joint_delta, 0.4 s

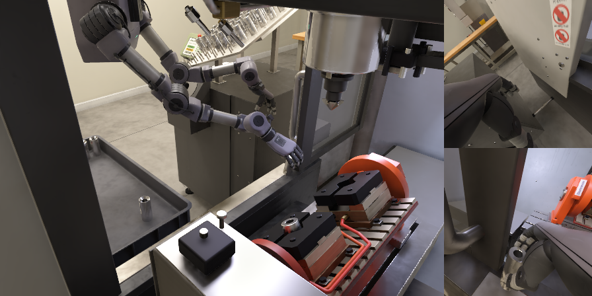R joints 33 -8 38 -42 -29 78, 700 -203 43, 33 23 -91, 75 -65 11, 55, tips 15 12 124, 24 82 125, 5 82 125, -14 82 122, -35 82 110. L joints 31 -11 71 155 77 -142, 628 90 114, -7 -12 -99, -83 -54 13, 96, tips 15 12 123, 26 -105 124, 5 -106 125, -16 -106 122, -40 -102 103. Torso joints 607. Base. Camera 392 -1325 751, 2 86 -50, 100 -3 -1

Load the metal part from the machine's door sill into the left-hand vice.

R500500499499501501490t500506500i500495500m500495500r500495500l501497500 B500500500
